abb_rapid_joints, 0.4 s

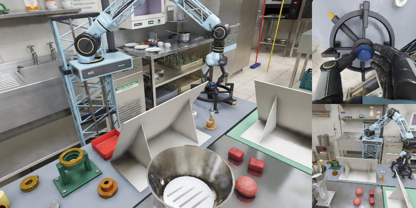R joints -57 49 -26 83 22 57 155, 635 490 124, -4 -5 -100, -64 -76 7, 42, tips 0 -34 176, 30 32 178, 0 31 178, -30 32 178. Torso joints 580. Camera 1333 -410 587, -72 50 -48, 59 80 -5
MoveAbsJ [-56.9,48.7,-26.0,83.0,22.1,57.4,155.5], vmax, fine, tool0;
g_MoveTo 42.0;
Set_thumb [0.0,-33.9,176.1];
Set_index [30.3,31.6,177.7];
Set_middle [0.0,31.4,178.0];
Set_ring [-30.3,31.8,178.0];
Set_torso [580.2];

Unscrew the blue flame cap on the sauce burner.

MoveAbsJ [-56.2,49.2,-24.6,81.8,20.6,57.6,150.6], vmax, fine, tool0;
g_MoveTo 18.6;
Set_thumb [0.0,-15.0,170.3];
Set_index [30.3,22.3,175.8];
Set_middle [0.0,20.9,176.1];
Set_ring [-30.3,22.3,176.1];
